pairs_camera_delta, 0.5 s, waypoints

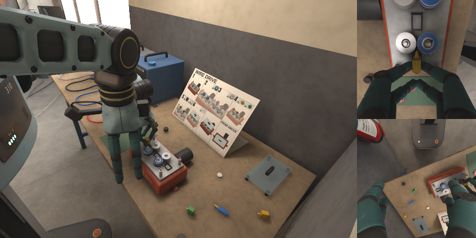R -116 71 412, -6 81 58, -29 -57 76, 112, tips 19 -66 131, 19 66 131, -19 66 131, -19 -66 131. L -143 77 779, -6 81 59, -77 34 -54, 8, tips 19 12 130, 19 -12 130, -19 -5 128, -19 6 128. Base. Camera 1456, 6 -81 -58

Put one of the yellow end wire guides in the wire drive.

R: position x=+0 y=+0 z=+0 | L: position x=-1 y=+0 z=+1 rotation rx=+0.2 ry=-0.1 rz=+0.0 grip=-8 thumb thumb_x=+0 thumb_y=-14 thumb_z=-6 index index_x=+0 index_y=+22 index_z=-11 middle middle_x=+0 middle_y=+14 middle_z=-8 ring ring_x=+0 ring_y=-14 ring_z=-8
